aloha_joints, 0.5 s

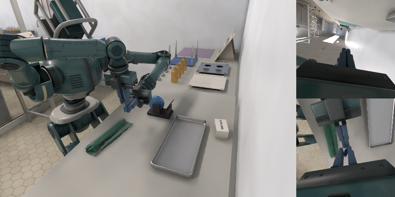R joints 131 21 -115 90 -48 80 -47, 445 -54 1087, -3 10 -100, 97 26 0, 14. L joints 83 45 -93 117 -47 3 129, 444 -44 1045, 26 -96 -12, 97 26 0, 2. Torso joints 354. Base. Camera 933 -485 1440, -57 67 -48, 77 63 -5
[1.441, 0.785, -1.621, 2.041, -0.820, 0.056, 2.243, 0.01, 2.281, 0.360, -2.009, 1.571, -0.837, 1.389, -0.825, 0.12, 0.354, 0.000, 0.000, 0.000]

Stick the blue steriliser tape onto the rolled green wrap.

[1.441, 0.785, -1.622, 2.041, -0.820, 0.055, 2.244, 0.03, 2.282, 0.352, -2.004, 1.556, -0.832, 1.400, -0.827, 0.06, 0.354, 0.000, 0.000, 0.000]
